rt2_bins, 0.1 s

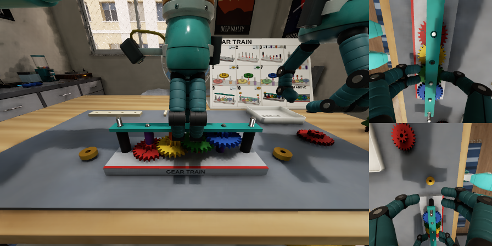R 377 -186 109, 0 0 -100, -100 0 0, 37, tips 0 -28 129, 12 26 131, -12 27 130. L 377 -4 68, 0 0 -100, 100 -1 0, 35, tips 0 26 130, 12 -25 130, -12 -25 131. Base. Head 0 26. Camera 191 0 170, 90 0 -44, 0 -100 0

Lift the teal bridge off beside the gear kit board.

0 128 128 128 128 128 128 180 128 128 128 128 128 128 128 128 128 128 128 127 128 128 128 203 128 128 128 128 128 128 128 129 129 128 128 128 128 128
